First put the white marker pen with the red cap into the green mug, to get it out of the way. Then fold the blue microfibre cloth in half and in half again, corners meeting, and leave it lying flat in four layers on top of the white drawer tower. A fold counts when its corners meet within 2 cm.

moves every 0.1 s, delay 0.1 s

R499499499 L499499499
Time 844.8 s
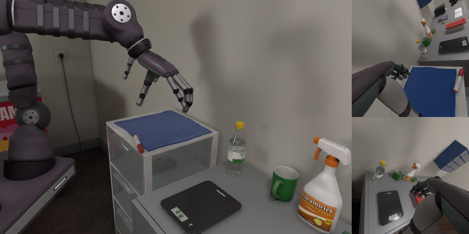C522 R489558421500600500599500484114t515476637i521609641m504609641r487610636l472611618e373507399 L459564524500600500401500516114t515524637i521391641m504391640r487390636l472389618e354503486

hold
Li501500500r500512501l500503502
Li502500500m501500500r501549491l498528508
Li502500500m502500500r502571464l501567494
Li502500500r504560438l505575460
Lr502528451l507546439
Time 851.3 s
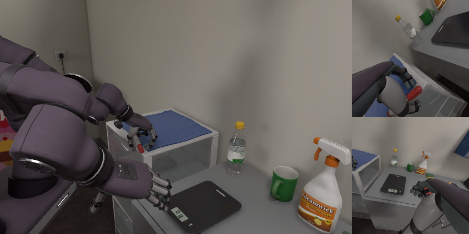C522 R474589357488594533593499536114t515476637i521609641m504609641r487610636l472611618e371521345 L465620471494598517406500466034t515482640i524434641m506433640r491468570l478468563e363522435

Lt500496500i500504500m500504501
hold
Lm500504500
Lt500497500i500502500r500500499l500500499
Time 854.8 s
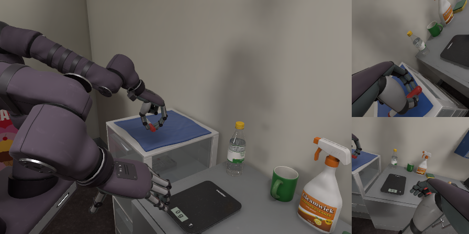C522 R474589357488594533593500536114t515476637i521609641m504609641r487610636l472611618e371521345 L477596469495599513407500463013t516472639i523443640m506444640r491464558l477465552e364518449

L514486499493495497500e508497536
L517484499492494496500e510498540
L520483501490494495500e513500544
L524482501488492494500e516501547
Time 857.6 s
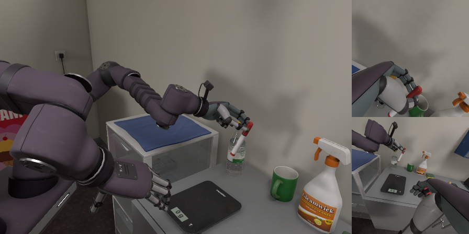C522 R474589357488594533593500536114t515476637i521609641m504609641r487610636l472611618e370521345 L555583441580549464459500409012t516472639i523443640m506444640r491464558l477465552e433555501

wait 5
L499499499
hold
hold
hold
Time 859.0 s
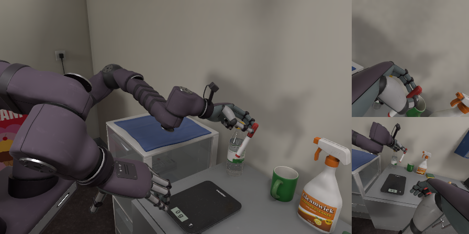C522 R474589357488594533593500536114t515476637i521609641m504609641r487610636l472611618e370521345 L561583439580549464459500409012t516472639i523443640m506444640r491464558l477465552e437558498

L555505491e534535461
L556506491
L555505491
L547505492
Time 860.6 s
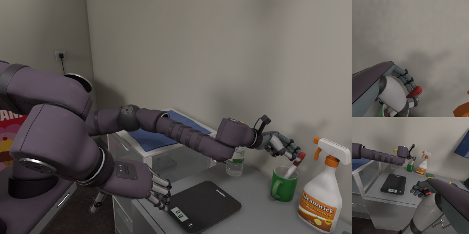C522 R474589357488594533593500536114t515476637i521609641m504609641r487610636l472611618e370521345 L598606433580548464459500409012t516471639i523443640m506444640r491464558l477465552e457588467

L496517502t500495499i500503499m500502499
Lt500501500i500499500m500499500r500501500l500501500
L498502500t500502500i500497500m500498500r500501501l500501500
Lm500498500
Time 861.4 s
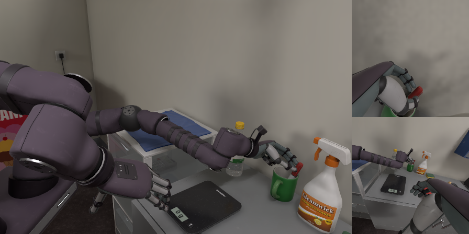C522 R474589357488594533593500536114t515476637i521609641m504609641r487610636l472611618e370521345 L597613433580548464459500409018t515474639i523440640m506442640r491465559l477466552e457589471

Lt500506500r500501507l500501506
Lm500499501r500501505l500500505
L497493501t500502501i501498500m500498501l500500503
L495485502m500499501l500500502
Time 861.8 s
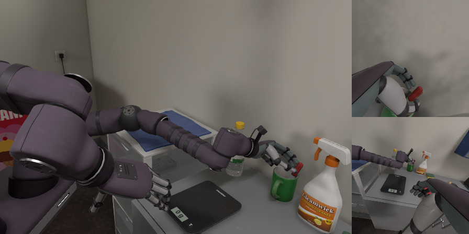C522 R474589357488594533593500536114t515476637i521609641m504609641r487610636l472611618e370521345 L597613433580548464459500409032t515481639i523434641m506434640r491467568l478468560e457589471

L491472503501501501500t500503501i500497500m500497500r500500501
L486461504502501502500t500501500i500499500m500499500
L480452500502502503500t500502500i500498500m500498500e492471511
L473447494503503505500
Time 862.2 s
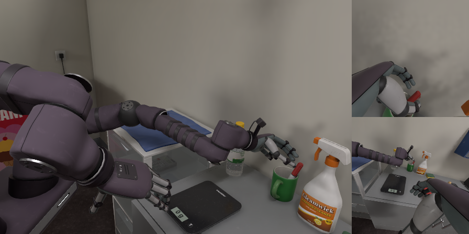C522 R474589357488594533593500536114t515476637i521609641m504609641r487610636l472611618e370521345 L594606434579549464459500409037t515484640i524432641m506432641r491468570l478468562e456584473

L467445485504504506500
L462443479505504507500
L457443479505504507500
L452444483505504508500
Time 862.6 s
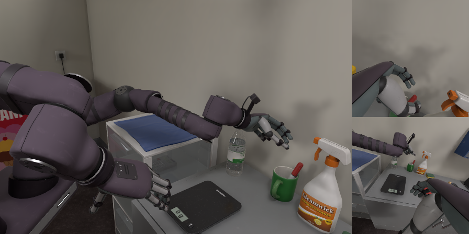C522 R474589357488594533593500536114t515476637i521609641m504609641r487610636l472611618e370521345 L584588431575556464455501411039t515485640i524431641m506431641r491468570l478468562e451571476

L448452499506505510500e474462516
L444462516508506512500e469463528
L446477535509507513500e464467539
L449489548508507512500e459469544
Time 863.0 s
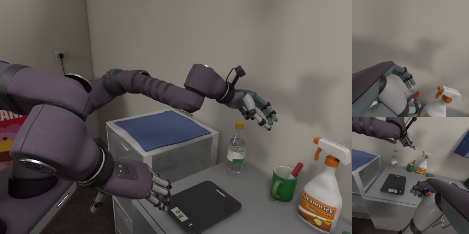C522 R474589357488594533593500536114t515476637i521609641m504609641r487610636l472611618e370521345 L566571429566566464450503413039t515485640i524431641m506431641r491468570l478468562e442557482

L452500556508506512500e456473543
L454504559508506512500
L455505560508506512500
L455505560507506512500
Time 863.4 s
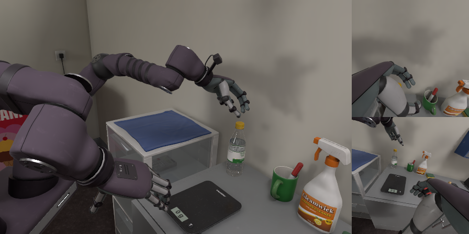C522 R474589357488594533593500536114t515476637i521609641m504609641r487610636l472611618e370521345 L548570447554577467443504418039t515485640i524431641m506431641r491468570l478468562e426546497

L455506559507506512500e449477521
L455505558507506511500e449478514
L456505558508506511500
L455505558508506511500
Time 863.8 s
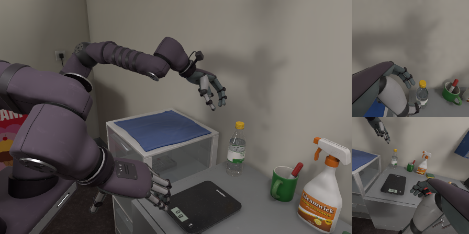C522 R474589357488594533593500536114t515476637i521609641m504609641r487610636l472611618e371521345 L532572468541586470437503423039t515485640i524431641m506431641r491468570l478468562e408537505

L456505558507506511500
L456505556507506511500
L461505549506505510500
L468504540506504509500
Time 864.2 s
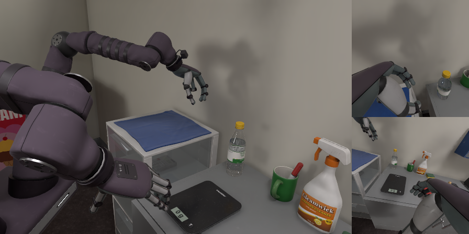C522 R474589357488594533593500536114t515476637i521609641m504609641r487610636l472611618e371521345 L517575489528593476431502428039t515485640i524431641m506431641r491468570l478468562e389527500

L477502529504503506500
L485501519503502504500
L491500510
hold
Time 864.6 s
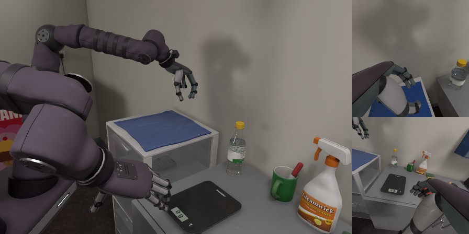C522 R474589357488594533593500536114t515476637i521609641m504609641r487610636l472611618e371521345 L508576500519596480428500431039t515485640i524431641m506431641r491468570l478468562e383522490

L497499501
hold
hold
hold
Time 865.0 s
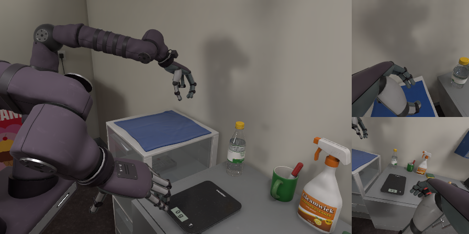C522 R474589357488594533593500536114t515476637i521609641m504609641r487610636l472611618e371521345 L507577502518596481428500431039t515485640i524431641m506431641r491468570l478468562e383522489

Lt500502500i500497500m500501499
Lt500511501i498487502m499512492
Lt500525501i496473502m499527472
L499499500t500529500i493467500m500532451
Lt500528496i493474498m500520456
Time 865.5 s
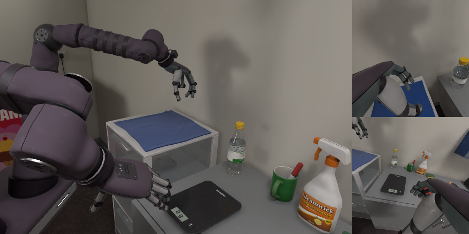C522 R474589357488594533593500536114t515476637i521609641m504609641r487610636l472611618e371521345 L507576502518596481428500431051t515497641i522416643m506445630r491468570l478468562e383522489

Lm501507474
Lm501502490
Lm501500493
hold
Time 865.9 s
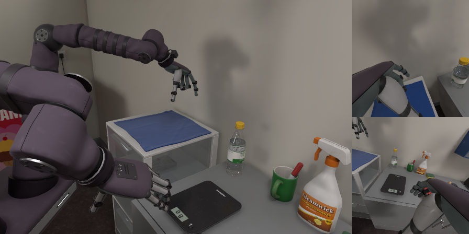C522 R474589357488594533593500536114t515476637i521609641m504609641r487610636l472611618e371521345 L507576502518596481428500431080t515524638i515391641m506466585r491468570l478468562e383522489

Rm500498500
Ri498500500m500476498r500488501l500497502
Ri496500500m500443479r501451491l498472508
Ri495500500m502434452r502429464l501433494
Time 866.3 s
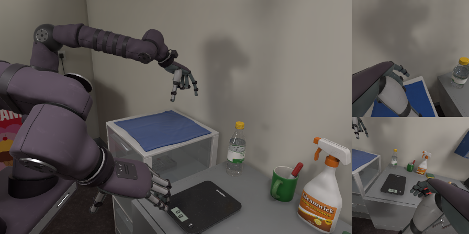C522 R474589357488594533593500536114t515476637i521609641m504603640r488607636l472610618e371521345 L507576502518596481428500431082t515525637i515391641m507465580r491468570l478468562e383522489

Ri496500500m503455446r504440438l505425460
Rm502483463r502471451l507454439
Rr502494476l504488454
Rm500499495r501499492l502503480
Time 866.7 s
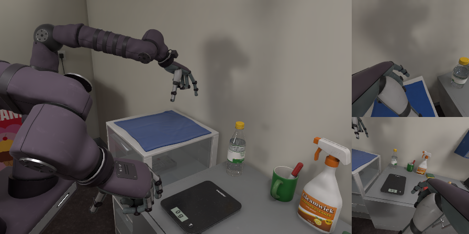C522 R474589357488594533593500536082t515475637i515609641m506536585r491532580l476529583e371521345 L507576502518596481428500431082t515525637i515391641m507465580r491468570l478468562e383522489

Rt500501500i500499500r500501494l501502494 Lt500499501i500501500
R498499503 L498500504t500497501i500504500
R497499508t500503501i500499500l500500499 L496502510500501500500t500492503i500508502m500500497r500500498l500500498
R494499520500499500500i500497500 L494504521499502499500t500497501i500504499m500499500r500501500l500500501
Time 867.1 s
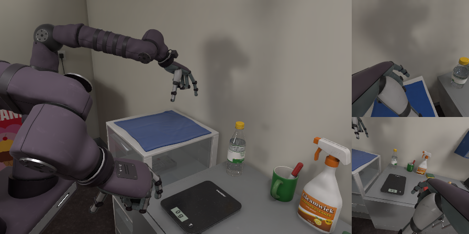C522 R474589357488594533593500536081t515476637i515609641m506535580r491532571l478532563e371521345 L507577502518596481428500431079t515523638i515392641m507465580r491468570l478468562e383522489

R491499534500498501500t500504502i500499500 L491507531499503499500t500496501i500499499m500500501r500500501l500500501
R488499551501496501500t500505502i500495500 L488509542499503499500t500494502i500501500m500500501r500499500l500500501
R485499566501495501500t500505501i500494500 L486512550498504499500t500494500i500505500r500499500
R483499577501494501500t500505500i500490500 L485513556498504498500t500489500i500511500
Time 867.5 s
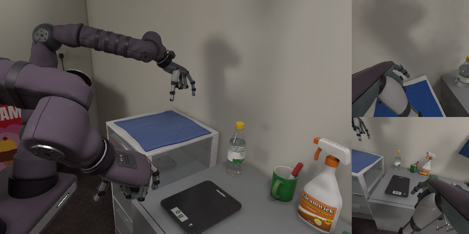C522 R472589367486594533593500538075t515481639i515606641m506535580r491532571l478532563e368521345 L505579511518596479426499433072t515517640i515395641m507465580r491468570l478468563e382521488

R481498583502494501500t500504500i500494500 L484514559498505498500i500509499r500501501
R480499586502494501500t500505500i500499500e498496518 L484514559499504498500t500490499i500511499m500500501
R480499586502494500500t500512502i500488500m500500498r500500498l500500499e501495523 L484514559498505498500t500495500i500505500
R480499586502494500500t500505500i500494500m501500500r500500499l500500501e503495528 L484515558498505498500t500496500i500505500m500500499r500500499l500500499
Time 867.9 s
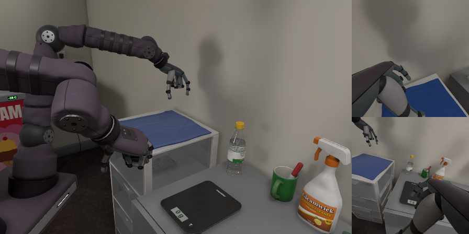C522 R466589395483593533590501544064t515487640i515597641m506535580r491532571l478532563e366520348 L500584531519595476422499437053t515505640i515408640m507465580r491468570l478468563e383523493

R480499585502494501500t500501500i500497500m500500501l500500501 L484516558498505498500t500495500i500506500m499500500r500500499l500501500
R480500585502494501500t500511500i500490499m500500499r500500499l500500498 L485519555t500489500i500512500l500500501
R480500585502494501500t500502499i500493500m500500501r500500501l500500499 L486522553499503499500t500489500i500512500m500500501r500500501l500500501e502520536
R479502585503494501500t500508499i500488500 L488525547t500491500i500512500e501522536
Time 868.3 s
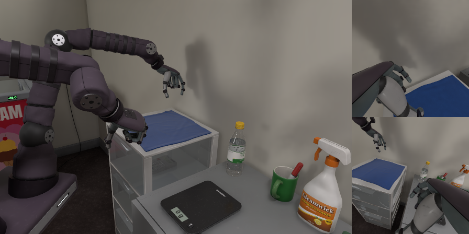C522 R460589426479592533586501551053t515494641i515589641m507535580r491532569l478532563e368518359 L495590552519594473419500442041t515497640i515417640m506465580r491468570l478469563e385528503

R479504584503494501500t500507499m500500501l500500501 L488528544t500495500i500511500
R479507583503495501500t500510500l500500501 L490529538t500497500i500506500
R479509581t500509500i500495500 L491529535t500496500i500505500
R478511579503499501500t500507500i500495500e502508552 L493525528t500494500i500505500
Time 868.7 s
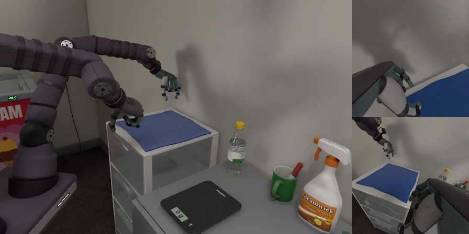C522 R453590456475591534582501557036t515505640i515578641m507535580r491532570l478532562e371519375 L492600568519594471418499443024t515488640i515432641m507465580r491468571l478468563e386535515

R478513578503500501500t500505500i500495500e500511553 L494519522t500498500i500501500
R478515577503501501500t500505500i500495500 L496511513t500498499i500506499m500500499r500500499l500500499
R478518576503501501500t500501500i500493499m500500499r500500499l500500499 L497505506t500496500i500501500
R478519576503501501500t501510498i501483495m500500496r500500497l500500497 Lt500495499i500505499
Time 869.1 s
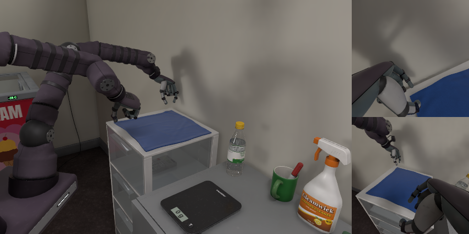C522 R446595485474590536581501558025t515513640i515572641m507535580r491532570l478532563e372522393 L490608577519594471418499443019t515484640i515435640m507465580r491468570l478468563e387541521

R478520576503501501500t500500499i500497500m500500501r501500500l500500501 Lt500497500i500499500
R479520575503501501500t500503500i500501501m500500501r500500501l500500501 Lt500497499i500504499
R479520574503501501500t500504500i500499501m500500501r500501500l500500501 Lt500500501i500498501m500500501
R481518566t500514498i501487496m500500496r500500497l500500497
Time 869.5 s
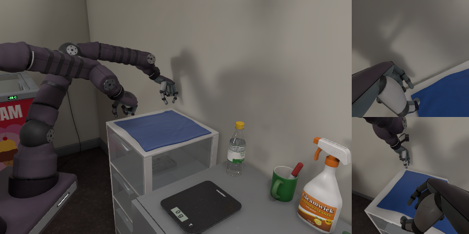C522 R439602512472588538582501557018t515517639i515564640m507535580r492532570l478532562e372531411 L490608577519594472418500443013t515479639i515438640m507465579r491468570l478468562e386541522

R483515556502501501500t500504500i500497500m500499500r500500501l500500499
R487510541t499497501i499505502m500500502l500500501 Lt500501500
R492506527
R496503513502500500500
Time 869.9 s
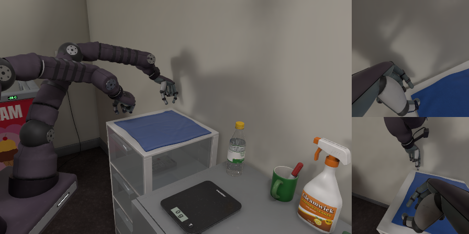C522 R434608533471587540582501557008t515524639i516560639m507534579r491532570l478532561e371541426 L490608577519594472418500443014t515480640i515437641m507465580r491468570l478468562e386541521

R498501505
hold
hold
hold
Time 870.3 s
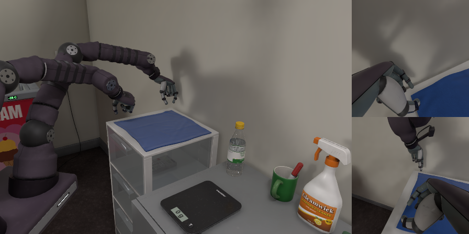C522 R433609537471587541582500557014t515520639i515563640m507535580r491532570l478532562e372544428 L490608577519594472418500443014t515480640i515437641m507465580r491468570l478468562e386541521

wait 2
R500498498 L499499498
L500499498
hold
R499499498
hold
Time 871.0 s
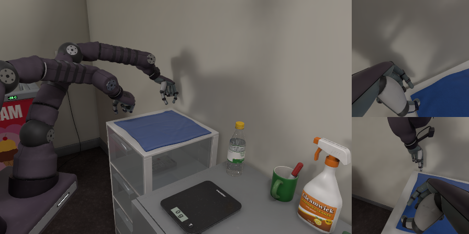C522 R433608537471587541582500557014t515520639i515563640m507535580r491532570l478532562e372543428 L490608577519594472418500443014t515480640i515437641m507465580r491468570l478468562e387541521

hold
R499500499 L498500499
R498508500 L496507498
R497517501 L493516497500501499500
R496524501500501500500 L492523496
R497526500 L493525497
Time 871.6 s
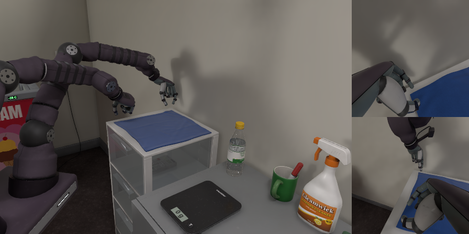C522 R433611537471586541582500557014t515520639i515563640m507535580r491532570l478532562e372544428 L489611577519594472418500443014t515480640i515437641m507465580r491468570l478468562e386541522

R497523500 L495522497
R499519499 L497519499
R499512499 L498512499
L499505499
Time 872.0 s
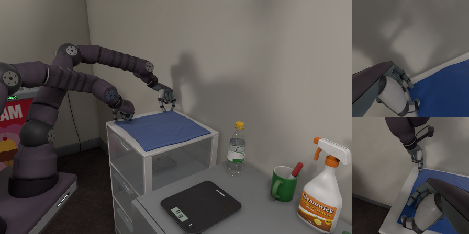C522 R432619537471587541583500556014t515520639i515563640m507535580r491532570l478532562e372546430 L487619576520594471417500444014t515480640i515437641m507465580r491468570l478468562e385542523

hold
Rt500501500 Lt500499500
R501501500t501512498i501490497m500500498r500500498l500500499 L498501498t500487497i501512496m500500498r500500499l500500499
R502501501t502523494i503479492m500500496r500500496l500500497 L496501497t501475494i502524491m500500496r500500496l500499497
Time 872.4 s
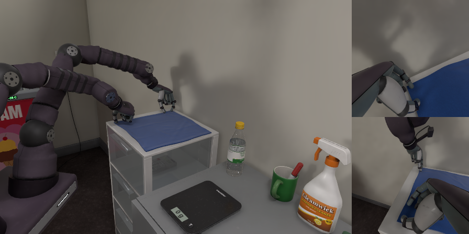C522 R432620537472586542583500556013t515521639i515563640m507535580r491532570l478532562e372546430 L487620576520594472417500444014t516480640i515437641m507465580r491468570l478468562e385542523

R503501502t503533489i504468485 L495501496t503464488i504533484
R503500502t502529489i503473486m500500496r500500496l500500497 L495499496t502470489i503526486m500500496r500500496l500499497
R503499502t502522491i502480490m500500496r500501496l500501497 L495498496t502473489i504525487m500500496r500499496l500499497
R504499502t502523491i502480490m500500496l500501497 L495499496t502473489i504526487m500500496
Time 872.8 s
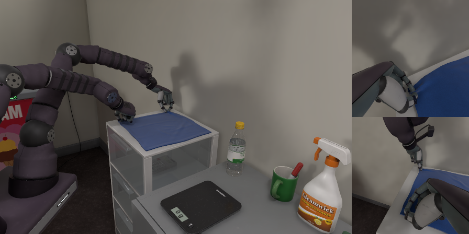C522 R433621538471587541583500556000t516539636i518546634m507535575r491532565l478532559e373547431 L486621575520594471417500444000t517465637i517450636m507465575r491468565l478467559e385541522

R503499502t503525489i503478488m500500496r500501497l500501497 L496499496t502472488i504527485m500500496r500499497l500499497
R503499502t500498503i498507505m500500507r500499507l500499505 L497499497t502470487i504529484m500500496r500499497l500499497
Rt500500503i498506505 L497499497t503469487i505529484m500500496r500499497
R502500501t500501502i499504504 L497499497m500499497r500499497l499499497
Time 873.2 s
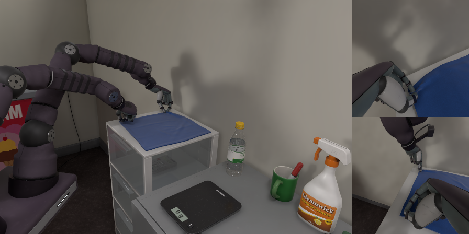C522 R435621539472586541583500556000t515537638i516548638m507535575r491532567l478532559e374548432 L485621574520594472417500444000t517466638i516451638m507465570r491466561l478466555e384540521

Rt500504500i500498501l500500502e498505505 L497499497t502468486i504530483m500499497r500499498
R501499500t500505500i500496501 L497498498i505530483m500498498r500498498l499499498
R502492499t499505500i500496500 L499491497
R503483497i500495500 L500482495t503467485i505531482
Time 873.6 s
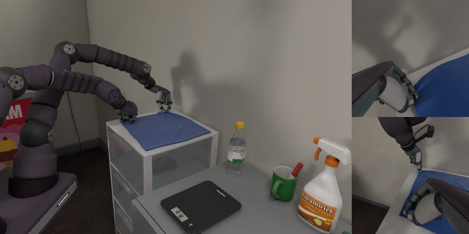C522 R435620539472586541583500556000t516538640i515549641m507535580r491532570l478532563e374549433 L484620574520594471417500444000t516466638i516451638m507463566r491464558l477465552e384539521

R505474495i501493499 L502473492t503466485
R506469492i501492499 L503469490
R508467489t502517494i503484492m500500499r500500498l500500499 L505467487
R510467485t503531487i505471483m500500496r500500496l500500497 L509467484i506531481
